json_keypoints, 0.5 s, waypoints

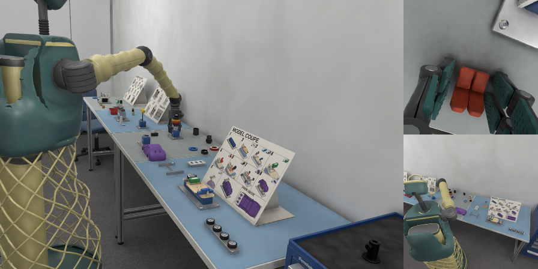R 957 -71 870, 0 -1 -100, -90 44 -1, 50. Base. Camera -867 -1480 1472, 81 52 -26, 55 -83 6
{"arm": {"points": [956.1, -70.7, 989.7, 988.0, -87.0, 869.9, 925.0, -56.0, 869.5]}, "base": [0.0, 0.0, 0.000]}

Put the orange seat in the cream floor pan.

{"arm": {"points": [956.2, -71.9, 991.7, 977.8, -82.0, 871.7, 935.2, -61.0, 871.7]}, "base": [0.0, 0.0, -0.001]}
